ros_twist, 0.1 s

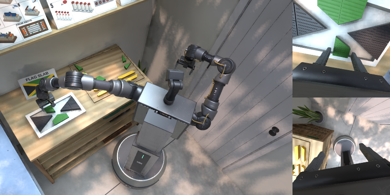R 456 -25 274, 0 0 -100, 0 -100 0, 110. L -176 767 61, 0 0 -100, -88 48 0, 64. Base. Camera -751 62 1574, 54 5 -84, 35 -92 17

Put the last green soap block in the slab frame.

right_twist: {linear: {x: 0.000, y: 0.000, z: 0.000}, angular: {x: 0.00, y: 0.00, z: 0.00}}
right_gripper: {position: 0.110}
left_twist: {linear: {x: -0.004, y: -0.001, z: 0.026}, angular: {x: 0.00, y: 0.00, z: 0.00}}
left_gripper: {position: 0.064}
cmd_vel: {linear: {x: 0.000, y: 0.000}, angular: {z: 0.00}}
